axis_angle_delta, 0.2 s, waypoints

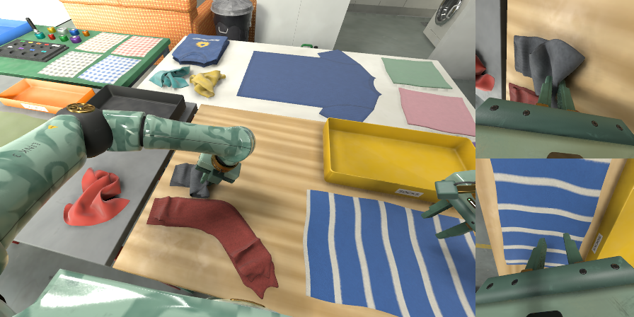R 353 -375 981, 0 0 -100, 95 31 0, 33. L 435 162 875, 0 45 -89, 1 -89 -45, 11. Base. Head 10 52. Camera 127 12 1406, 61 11 -79, 17 -99 0

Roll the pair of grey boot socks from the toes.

right position: 0.0 0.0 0.0; rotation: -0.96 -0.12 -0.24 0.1
left position: -0.1 0.3 0.2; rotation: -1.00 -0.04 0.00 4.2; gripper: 0.6
base: 0.0 0.0 0.0
